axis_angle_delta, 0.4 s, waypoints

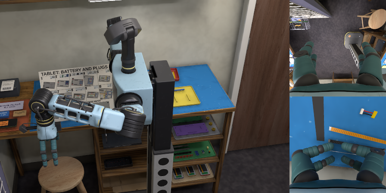R -13 -677 873, 2 -4 -100, 97 23 1, 14, tips 19 -15 109, 19 15 109, -19 15 109, -19 -15 109. L 387 409 1290, 0 0 -100, 0 -100 0, 112, tips 19 66 131, 19 -66 131, -19 -66 131, -19 66 131. Base. Camera 207 1409 2227, -13 -80 -59, -99 16 1

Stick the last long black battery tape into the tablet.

right position: -4.5 -1.3 -1.8; rotation: -0.05 0.07 -1.00 8.2; gripper: 1.4; thumb: 0.0 0.0 0.0; index: 0.0 0.0 0.0; middle: 0.0 0.0 0.0; ring: 0.0 -0.1 0.0
left position: 0.0 0.0 0.0; rotation: 0.72 -0.70 -0.02 0.1
base: 0.0 0.0 0.0
